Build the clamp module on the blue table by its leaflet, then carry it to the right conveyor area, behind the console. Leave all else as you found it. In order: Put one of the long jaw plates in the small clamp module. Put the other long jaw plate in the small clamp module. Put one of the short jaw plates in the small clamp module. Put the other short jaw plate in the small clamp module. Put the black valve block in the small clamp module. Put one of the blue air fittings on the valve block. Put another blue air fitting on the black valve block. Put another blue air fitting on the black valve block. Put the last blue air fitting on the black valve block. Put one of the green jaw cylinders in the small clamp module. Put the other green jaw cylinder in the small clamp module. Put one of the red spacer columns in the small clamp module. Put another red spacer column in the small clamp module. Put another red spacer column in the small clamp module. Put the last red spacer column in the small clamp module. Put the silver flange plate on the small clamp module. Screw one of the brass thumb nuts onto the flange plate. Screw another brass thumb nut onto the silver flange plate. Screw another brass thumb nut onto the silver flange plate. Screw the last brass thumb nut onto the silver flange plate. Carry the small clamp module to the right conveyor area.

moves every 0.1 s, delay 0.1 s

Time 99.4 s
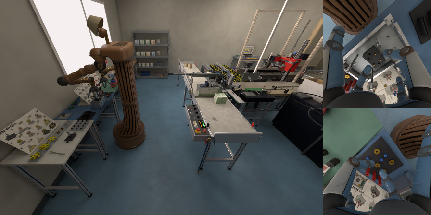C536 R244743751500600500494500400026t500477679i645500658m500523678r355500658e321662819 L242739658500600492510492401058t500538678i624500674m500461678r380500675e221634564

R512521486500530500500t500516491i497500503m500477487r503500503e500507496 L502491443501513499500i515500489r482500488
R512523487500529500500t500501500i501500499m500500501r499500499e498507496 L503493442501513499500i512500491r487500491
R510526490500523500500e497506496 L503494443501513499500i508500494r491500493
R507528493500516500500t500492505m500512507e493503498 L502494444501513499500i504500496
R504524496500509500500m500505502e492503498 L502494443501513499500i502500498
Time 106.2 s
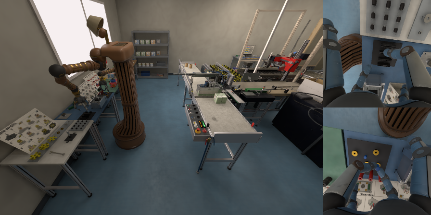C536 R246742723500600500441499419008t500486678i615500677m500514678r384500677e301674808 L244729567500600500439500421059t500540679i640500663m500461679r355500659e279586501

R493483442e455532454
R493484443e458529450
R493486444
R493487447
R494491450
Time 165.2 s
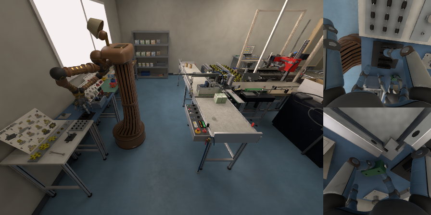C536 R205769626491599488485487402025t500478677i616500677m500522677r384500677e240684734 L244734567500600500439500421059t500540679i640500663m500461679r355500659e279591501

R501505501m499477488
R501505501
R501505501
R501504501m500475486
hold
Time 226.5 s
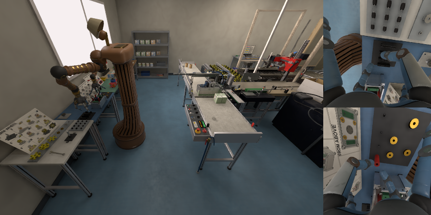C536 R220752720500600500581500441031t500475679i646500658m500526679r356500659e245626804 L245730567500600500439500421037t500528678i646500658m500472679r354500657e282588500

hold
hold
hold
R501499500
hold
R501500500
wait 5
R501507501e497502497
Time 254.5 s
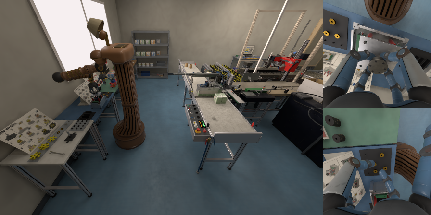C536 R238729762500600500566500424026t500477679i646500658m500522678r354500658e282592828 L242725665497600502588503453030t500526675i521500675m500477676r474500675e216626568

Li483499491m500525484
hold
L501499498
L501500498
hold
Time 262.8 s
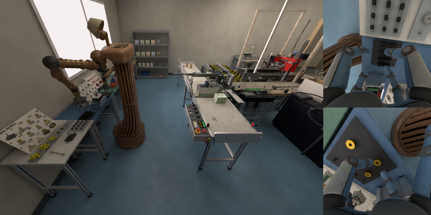C536 R251764730489599499507500400037t500472679i646500658m500528678r354500658e292656821 L244730567500600500439500421066t500542679i543500679m500457679r457500679e265572513

L502499500
hold
R501500501
R501500501 L501500501
hold
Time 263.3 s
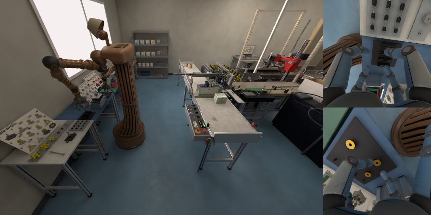C536 R251764730489599500507500400037t500472679i646500658m500528678r354500658e292656821 L244730567500600500439500421066t500542679i543500679m500457679r457500679e265572513

hold
hold
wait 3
R501508501
R500515501
R500516500
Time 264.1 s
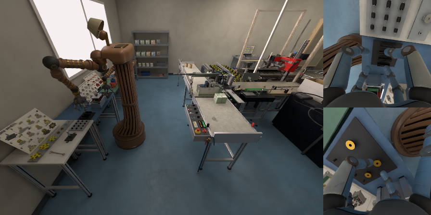C536 R251767730489599500507500400037t500472679i646500658m500528678r354500658e292658820 L244730567500600500439500421066t500542679i543500679m500457679r457500679e265572513

R501514501
R501508500
hold
R501499500
hold
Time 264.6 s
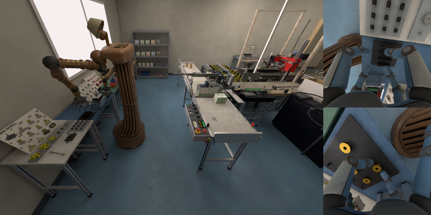C536 R251772730489599500507500400037t500472679i646500658m500528678r354500658e292659819 L244730567500600500439500421066t500542679i543500679m500457679r457500679e265572513

Rt500502500m500498500
Rt500505500m500496500
hold
Rt500505500m500496500
Rt500505500m500496500
Rt500505500m500496500
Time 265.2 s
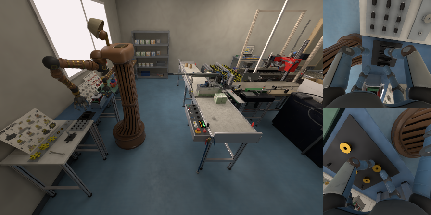C536 R251772730489599499507500400027t500478679i646500658m500524679r354500658e292659819 L244730567500600500439500421066t500542679i543500679m500457679r457500679e265572513

Rt500501500m500495500
Rt500503498i499500501m500495497r501500501
Rt500508495i493500506m500489493r505500504
Rt500512493m500485491r508500506
Rt500511494i492500506r508500506
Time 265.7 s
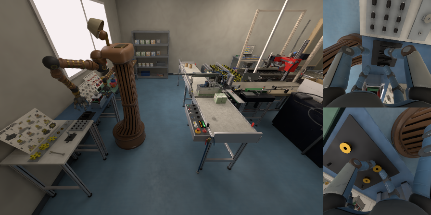C536 R251772730489599499507500400022t500480678i641500662m500522678r359500661e292659819 L244730567500600500439500421066t500542679i543500679m500457679r457500679e265572513

Ri492500506r508500506
Ri492500506r508500505
Ri492500505r508500505
Ri492500505r508500505
Ri492500505r506500504
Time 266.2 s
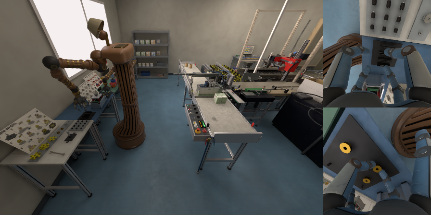C536 R251772730489599499507500400022t500480678i629500670m500522678r371500669e292659819 L244730567500600500439500421066t500542679i543500679m500457679r457500679e265572513

R501498500i492500505r506500504
R501491500i492500504r506500504
R501481500i495500502r507500504
R501471501i497500501r507500504
R501463501i496500501r506500503e498482508
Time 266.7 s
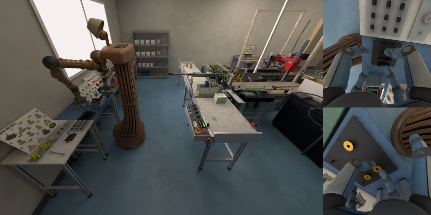C536 R251764730489599499507500400022t500480678i619500676m500522678r380500675e292655821 L244730567500600500439500421066t500542679i543500679m500457679r457500679e265572513

R501454498e496480508
R501448495e492479507
R502449482e481490499
R502455468e469504488
R502464457e458518476 L501499500
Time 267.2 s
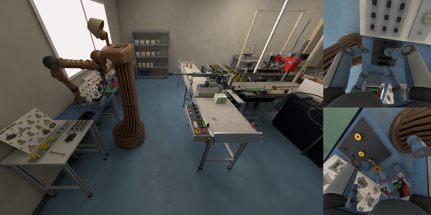C536 R251737723488599499507500400022t500480678i615500677m500522678r384500677e285649822 L245730567500600500439500421066t500542679i543500679m500457679r457500679e265572513

R503472449e451529464
R503479445e449535454
R504483443e450536446
R505485443e453535440
R505486443
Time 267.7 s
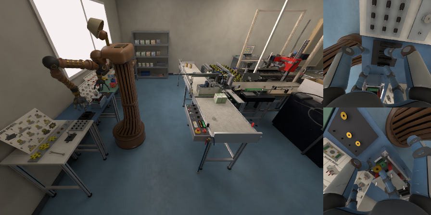C536 R252725693489599500507500400022t500480678i615500677m500522678r384500677e258666796 L244730567500600500439500421066t500542679i543500679m500457679r457500679e265572513

R504488444
R504489446
R504490446
R504493447
R504502456e476497452
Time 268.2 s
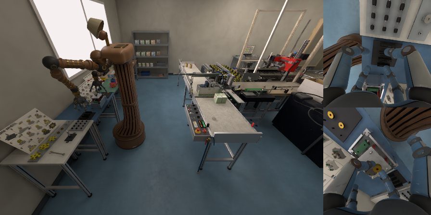C536 R253720662489599500507501400022t500480678i615500677m500522678r384500677e242679759 L244730567500600500439500421066t500542679i543500679m500457679r457500679e265572513

R503511468e472480470
R501516484e477476487
R500517497e485479501
R500512503e493487506
hold
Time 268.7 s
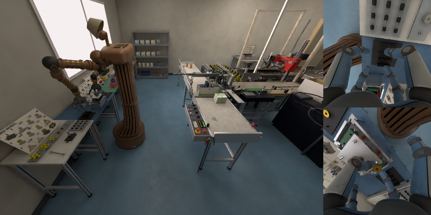C536 R254727652488599500507501400022t500480678i615500677m500522678r384500677e231670750 L244730567500600500439500421066t500542679i543500679m500457679r457500679e265572513

hold
hold
hold
hold
hold
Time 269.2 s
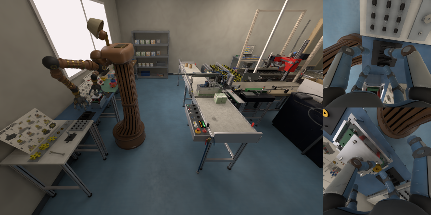C536 R254727652489599500507500400022t500480678i615500677m500522678r384500677e231670751 L245730567500600500439500421066t500542679i543500679m500457679r457500679e265572513

R500500503
hold
R501499502
hold
hold
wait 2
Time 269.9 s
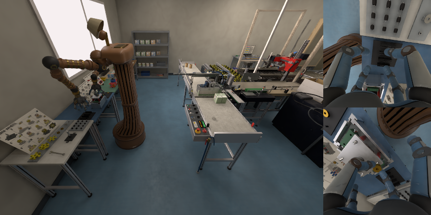C536 R254727653489599499507500400022t500480678i615500677m500522678r384500677e231670752 L244730567500600500439500421066t500542679i543500679m500457679r457500679e265572513

hold
R501501501e497496498
R500502500501500500500e493492497
R499503500501500499500e492489497
R499504500e492488498
R499505501e495491499
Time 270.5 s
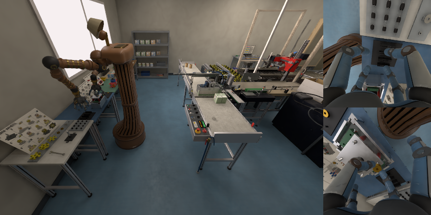C536 R253729652489599501507501400022t500480678i615500677m500522678r384500677e228665750 L244730567500600500439500421066t500542679i543500679m500457679r457500679e265572513

R500504501500500500500
R501504501
R502505501
R502505501
R501505501
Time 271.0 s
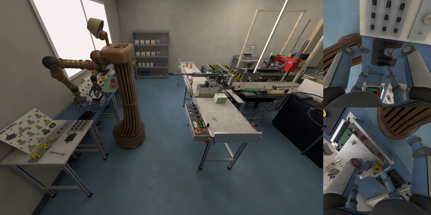C536 R253732652490599501507502400022t500480678i615500677m499522678r384500677e228665750 L245730567500600500439500421066t500542679i543500679m500457679r457500679e265572513

R501503501
hold
R501499501
hold
R501500501
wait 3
R501500500499512501500m502486493
R501500499499526501500
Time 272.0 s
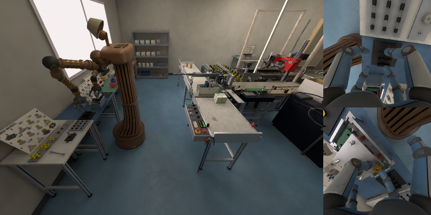C536 R253733652489599501504501400022t500480678i615500677m500521678r384500677e230667751 L244730567500600500439500421066t500542679i543500679m500457679r457500679e265572513

R501500499499538501500
R501500499499546501500e523532492
R501500499500543500500m498487493e508514491
R501501500500535500500e493494491
R501500500500520501500e491491495
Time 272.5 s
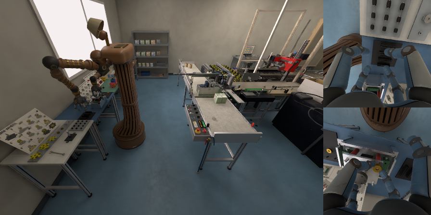C536 R253733652492599507436500423021t500480678i615500677m500521678r384500677e235677747 L245730567500600500439500421066t500542679i543500679m500457679r457500679e265572513

R501500500500506500500
hold
hold
Rt500508496m501490495e495493500
R499499502t500503499m500497499e491487501
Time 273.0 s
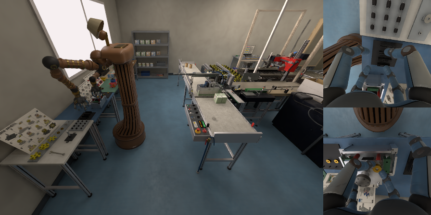C536 R253733652493599508428500431021t500480678i615500677m499521678r384500677e234675746 L244730567500600500439500421066t500542679i543500679m500457679r457500679e265572513

R494499508t500499500m500501500e487480508
R488499512t500499500e484473513
R488499503t500498499m499502499e484474501
R494499489t500496500i509500496m500502500r491500496e488485486
R505500482i517500491m500502501r484500491e493496478
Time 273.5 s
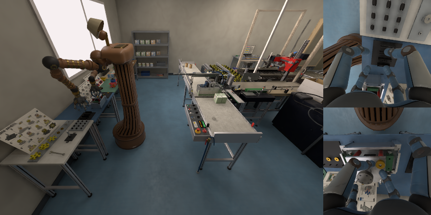C536 R248733653492599508428500431027t500476679i615500677m500523677r384500677e226664746 L244730567500600500439500421066t500542679i543500679m500457679r457500679e265572513

R515500482i514500493e493495477
R521500488t500507497i509500495e491490482
R520500499t500510496e495493493
R515500512i502500499r498500499
R508499521t500501500i508500495m500501500r492500495
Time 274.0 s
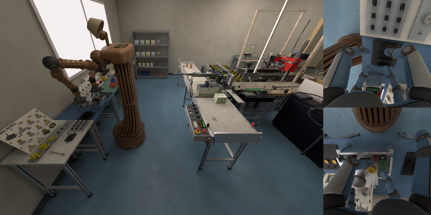C536 R256733648492599509428500431029t500476678i632500668m500524678r368500668e224661740 L245730566500600500439500421066t500542679i543500679m500457679r457500679e265572513

R497499522t500498501i510500492r490500493
R488500519i508500493r492500493
R482501511i505500496m495495499
R481501502i508500493m490490497
R486500490m494491497e495495490
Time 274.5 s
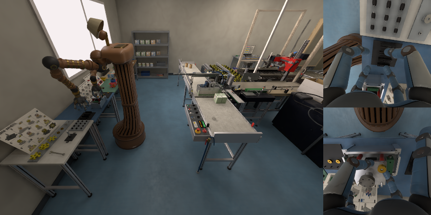C536 R251733656492599508428500431034t500475679i640500663m502528680r358500660e224659749 L245730567500600500439500421066t500542679i543500679m500457679r457500679e265572513

R494499482i505500496m498498499r498500499
R506499481i504500497m501501500r498500499
R515499483i502500498r498500499
R519500490t500508497
R519500500t500510496
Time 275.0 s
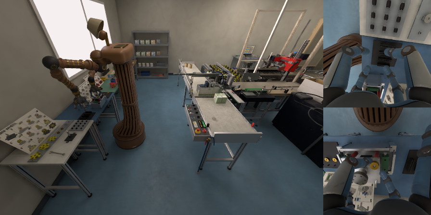C536 R252733648493599509428501431037t500469681i645500659m500525678r354500658e223661739 L245730567500600500439500421066t500542679i543500679m500457679r457500679e265572513

R515500512i502500498
R508500520t500501500i503500497e501497516
R497499521t500498501
R488500519
R482501511i504500496m495495499
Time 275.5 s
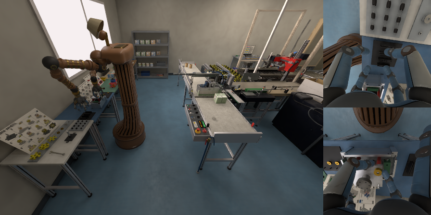C536 R255733654492599507428499430037t500475678i643500660m508532680r354500658e224659747 L245730567500600500439500421066t500542679i543500679m500457679r457500679e265572513

R481501502m494490497
R487499490m495492497
R495499482i503500497m498498499r500500499
R506500481m499501500
R514500483r499500498e498503479
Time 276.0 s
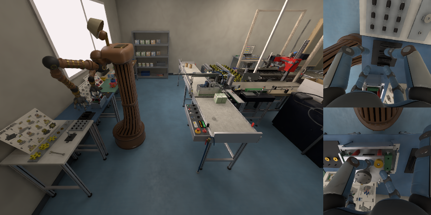C536 R248733652493599509428501431035t500469681i643500660m499524678r356500659e223659743 L244730567500600500439500421066t500542679i543500679m500457679r457500679e265572513

R519500490t500508497i505500496r497500497
R519499500t500510496r497500497
R515499512i503500497
R508500520t500501500r497500497
R497500522t500498501r497500497
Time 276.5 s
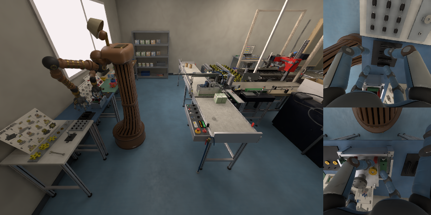C536 R257733651492599508428500431030t500477678i646500657m500526678r360500663e224661743 L245730566500600500439500421066t500542679i543500679m500457679r457500679e265572513

R488499519r497500497
R482500511m495494499r497500497
R481501502m494489497e496491503
R487500490m495492498r495500496
R494500482m498498499r494500495
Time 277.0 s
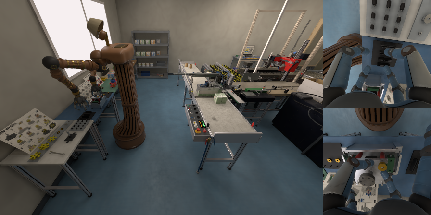C536 R249733655492599508428500431031t500475679i646500657m502525679r363500665e223658747 L244730567500600500439500421066t500542679i543500679m500457679r457500679e265572513

R505500481m499501500
R514499483r495500496
R520499490t500508497r495500496
R520500500t500510496r495500496
R515500512r497500497
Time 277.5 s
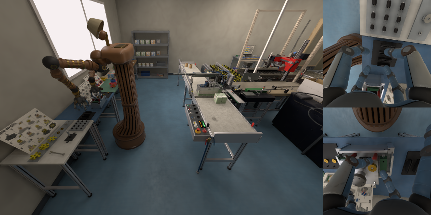C536 R254733648492599509428501431032t500473679i646500657m500525679r357500660e223661739 L245730567500600500439500421066t500542679i543500679m500457679r457500679e265572513

R508499520t500501500e502497516
R497499521t500498501e500492521
R488500519e500491520
R482501511m495495498
R481501502m494490497
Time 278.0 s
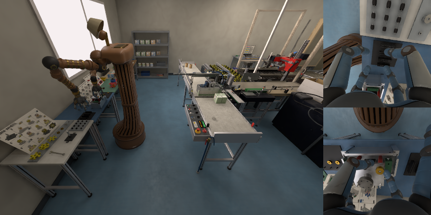C536 R253733656492599508428500430040t500474679i646500657m505534681r354500658e224658748 L245730567500600500439500421066t500542679i543500679m500457679r457500679e265572513

R487500491m495493498
R494499483m498498500
R505499481m499501500
R514500483t500502499
R520500489t500508497e500505484
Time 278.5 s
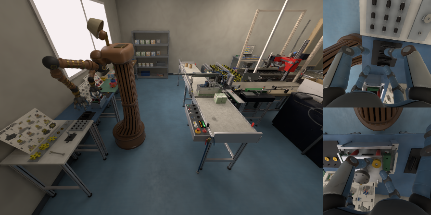C536 R250733650493599509428501431039t500466682i646500657m500525678r354500658e223660741 L244730567500600500439500421066t500542679i543500679m500457679r457500679e265572513

R519499498t500510496
R513499503
Rt500501500
Rt500498501
hold
